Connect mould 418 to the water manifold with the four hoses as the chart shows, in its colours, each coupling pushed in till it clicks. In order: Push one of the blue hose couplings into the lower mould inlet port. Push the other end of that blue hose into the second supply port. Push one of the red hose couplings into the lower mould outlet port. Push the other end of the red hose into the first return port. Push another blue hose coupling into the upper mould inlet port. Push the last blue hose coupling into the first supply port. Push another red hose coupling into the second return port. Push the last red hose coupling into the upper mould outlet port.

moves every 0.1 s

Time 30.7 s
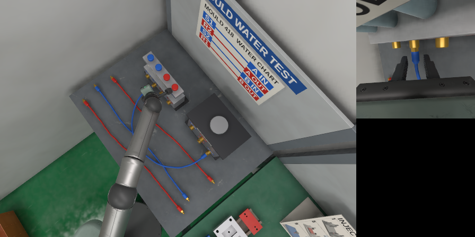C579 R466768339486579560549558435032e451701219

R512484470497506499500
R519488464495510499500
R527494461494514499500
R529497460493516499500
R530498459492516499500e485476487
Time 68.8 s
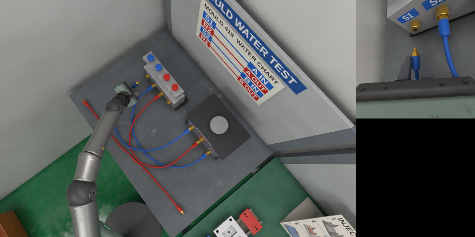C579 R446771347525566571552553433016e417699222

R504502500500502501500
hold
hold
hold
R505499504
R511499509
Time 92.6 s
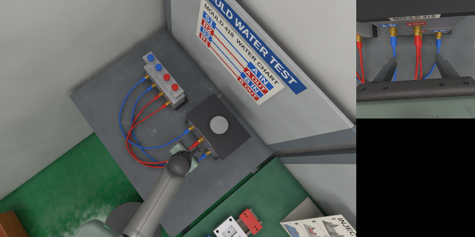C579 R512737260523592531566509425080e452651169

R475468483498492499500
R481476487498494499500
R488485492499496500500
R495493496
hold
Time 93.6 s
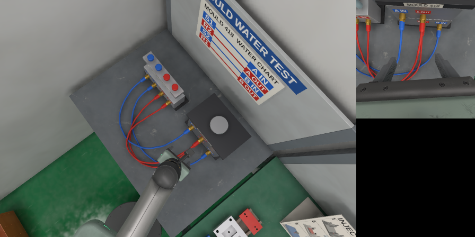C579 R502724253520593531574507433080e444645160

hold
hold
hold
hold
hold
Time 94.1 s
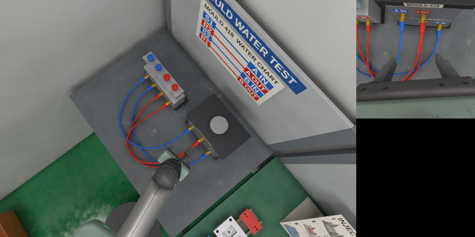C579 R502724253520593531574507433080e444645160

done
